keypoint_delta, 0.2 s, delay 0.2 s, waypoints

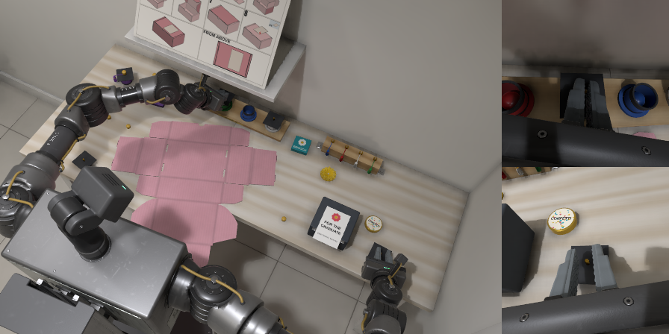R 423 1311 448, 25 57 78, 95 0 -31, 19. L -62 1279 1001, 48 64 60, 78 0 -63, 5. Camera 2138, 2 87 49, 100 -3 0

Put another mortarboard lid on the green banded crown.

R500499500 L500504500497500502504500496
